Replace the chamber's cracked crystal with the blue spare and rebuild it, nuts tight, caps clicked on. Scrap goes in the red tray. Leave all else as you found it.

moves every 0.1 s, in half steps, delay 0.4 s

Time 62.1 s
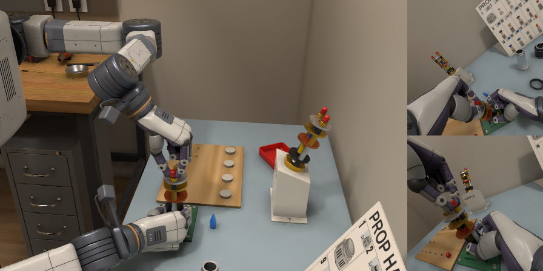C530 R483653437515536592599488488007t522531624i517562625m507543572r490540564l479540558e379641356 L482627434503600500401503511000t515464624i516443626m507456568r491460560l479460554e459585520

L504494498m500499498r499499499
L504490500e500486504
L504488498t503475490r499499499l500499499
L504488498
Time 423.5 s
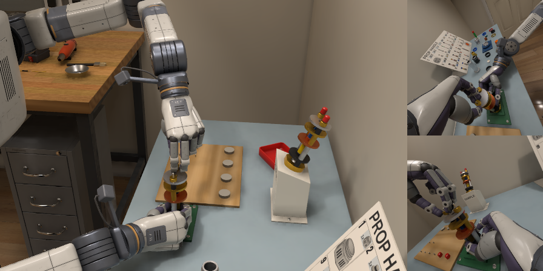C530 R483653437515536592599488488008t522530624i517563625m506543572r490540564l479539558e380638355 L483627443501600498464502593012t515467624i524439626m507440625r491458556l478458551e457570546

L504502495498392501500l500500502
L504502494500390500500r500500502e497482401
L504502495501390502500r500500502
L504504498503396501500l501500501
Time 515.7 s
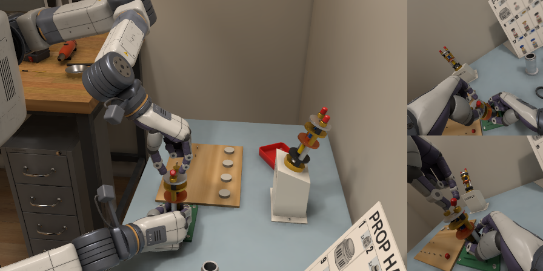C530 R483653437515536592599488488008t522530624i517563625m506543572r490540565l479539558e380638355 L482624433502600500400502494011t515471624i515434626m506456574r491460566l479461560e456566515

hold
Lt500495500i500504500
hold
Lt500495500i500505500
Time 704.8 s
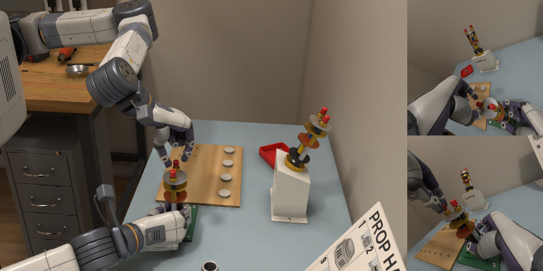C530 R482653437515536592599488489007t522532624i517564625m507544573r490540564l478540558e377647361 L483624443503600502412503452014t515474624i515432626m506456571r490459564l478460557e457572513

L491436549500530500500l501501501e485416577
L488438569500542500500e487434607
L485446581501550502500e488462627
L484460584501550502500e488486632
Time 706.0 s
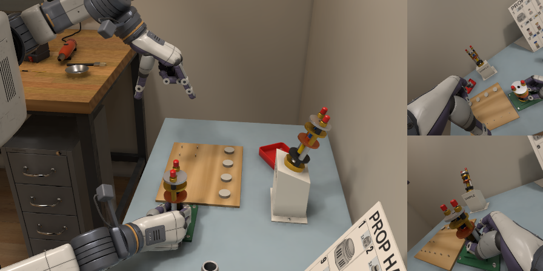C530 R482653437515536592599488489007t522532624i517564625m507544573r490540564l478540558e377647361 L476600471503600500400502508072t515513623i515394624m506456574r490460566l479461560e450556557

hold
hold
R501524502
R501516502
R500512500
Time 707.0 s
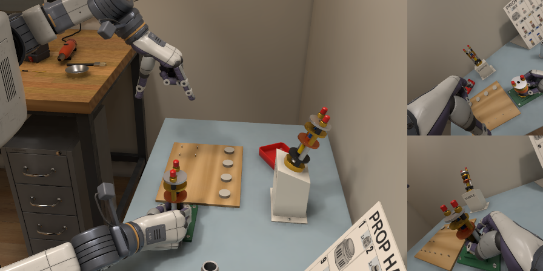C530 R482653437514537592599489489007t521531624i516564625m507544573r490540564l478540558e377646361 L477601472502600500401502511072t515513623i515394624m506456574r490460566l479461560e450557558

R500504500
Rt496498500
R500504500
hold
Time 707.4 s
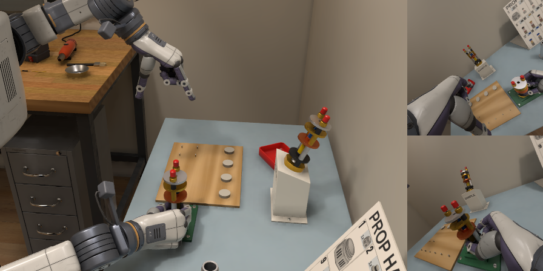C530 R482652437514538592599489489008t520531624i516564625m507544573r490540564l478540558e377646361 L477601472502600500401502511072t515513623i515394624m506456574r490460566l479461560e450557558

hold
R500500500t498499500
Rt500501500
R498498496t500498500i500502500
R498496492t500497500i500503500
R498492483
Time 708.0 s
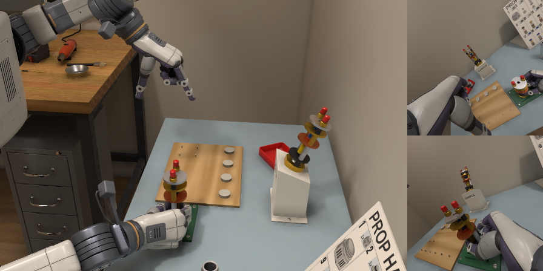C530 R482652437514538591599490489009t519531624i515565625m507544573r490540564l478540558e377646360 L477601472502600500401502511072t515513623i515394624m506456574r490460566l479461560e450557558

R497490477t499497500i500501500
R495486469t498498500i500501500m500500501r500500501l500500501
R496480462t497498500
R494474454r500500502
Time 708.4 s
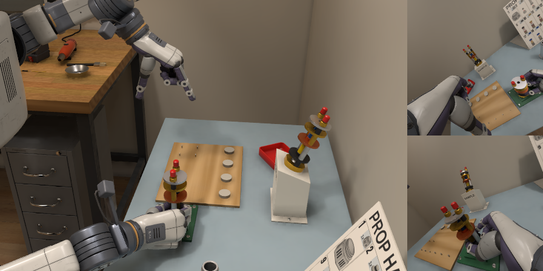C530 R482651436514538591599490489012t519528624i515567625m507544573r490540564l478540558e377645359 L477601472502600500401502511072t515513623i515394624m506456574r490460566l479461560e450557558

R495468446t498493500i500507500l501500501
R493462443t499481500i500518500
R493458443t499470500i500529500
R493454447t500470499i500531498
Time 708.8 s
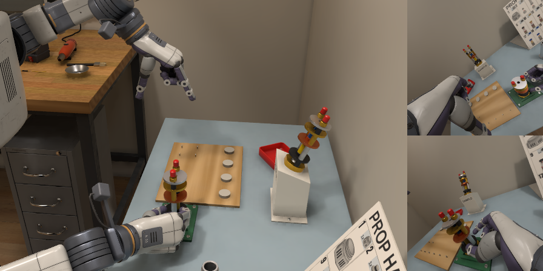C530 R481648428514538591599490489015t517526624i515568625m507544574r490540565l478540559e374642356 L477601472502600500401502511072t515513623i515394624m506456574r490460566l479461560e450557558

R494454454t500478498i500521498
R496458462
R497462468
R498468474t500498500
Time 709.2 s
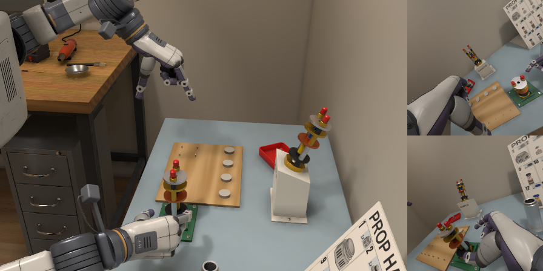C530 R480639417514538591599490489056t515499625i515596625m507544574r490540566l479540559e371636351 L477601472502600500401502511072t515513623i515394624m506456574r490460566l479461560e450557558

R497474481
R498484487
R499490494
R500496496
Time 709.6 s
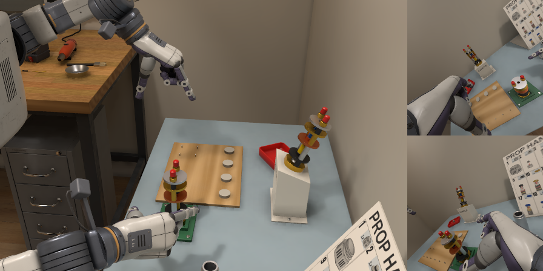C530 R479631410514538591599490489072t515488623i515606624m507544574r490540566l479540559e370632348 L477601472502600500401502511072t515513623i515394624m506456574r490460566l479461560e450557558

hold
hold
hold
hold
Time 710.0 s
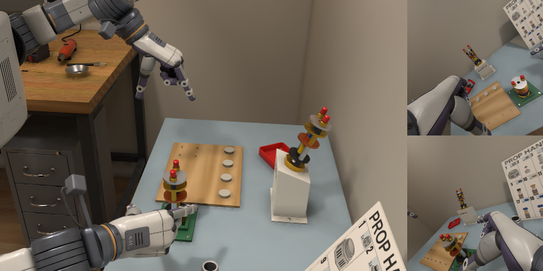C530 R479629408514538591599490489072t515487623i515606624m507544574r490540566l479540559e370630347 L477601472502600500401502511072t515513623i515394624m506456574r490460566l479461560e450557558

hold
hold
hold
hold
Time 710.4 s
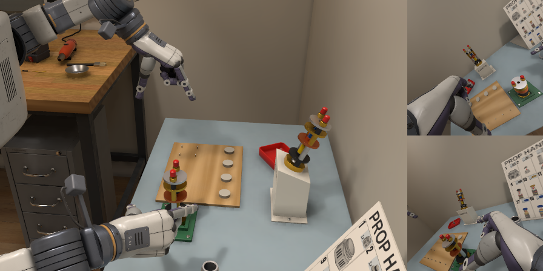C530 R479629408514538591599490489072t515487623i515606624m507544574r490540566l479540559e370630347 L477601472502600500401502511072t515513623i515394624m506456574r490460566l479461560e450557558

hold
hold
hold
hold
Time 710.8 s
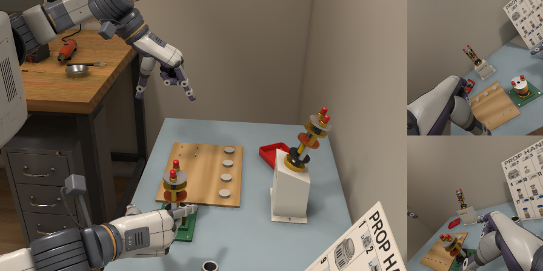C530 R479629408514538591599490489072t515487623i515606624m507544574r490540566l479540559e370630347 L477601472502600500401502511072t515513623i515394624m506456574r490460566l479461560e450557558

done
